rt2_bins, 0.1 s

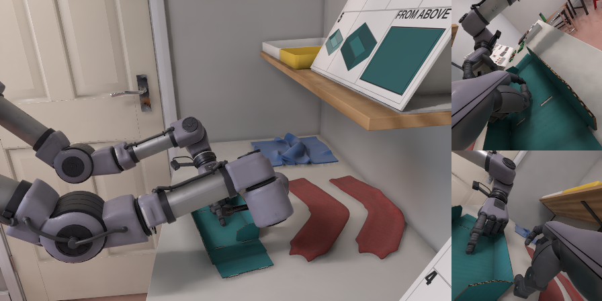R 693 -92 68, 21 49 -85, 33 78 53, 41, tips 15 8 118, 24 85 120, 5 44 74, -11 40 66, -27 37 60. L 614 27 -4, 18 -17 -97, -1 98 -18, 0, tips 32 -78 95, 27 -116 119, 5 -40 64, -11 -37 58, -27 -36 55. Base. Camera 413 -789 490, 25 90 -35, 95 -29 -6

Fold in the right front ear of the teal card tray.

0 116 118 129 128 128 136 146 128 128 128 128 128 128 128 128 128 128 128 128 128 128 128 128 128 128 128 128 128 255 128 128 128 127 129 128 128 128 128 128 128 128 128 128 128 128 128 128
